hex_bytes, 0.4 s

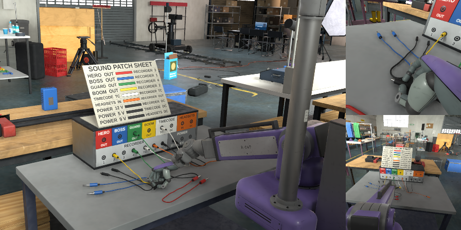R -43 753 1458, -21 88 -42, -89 0 46, 0, tips 18 36 104, 19 58 104, 7 32 74, -8 29 67, -17 31 59. Base. Camera 751, 1 28 96, 100 -4 0

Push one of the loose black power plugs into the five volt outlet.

8047EB732800800800FE98188A579482578179B8018047D28008008008077FE7E8800800800
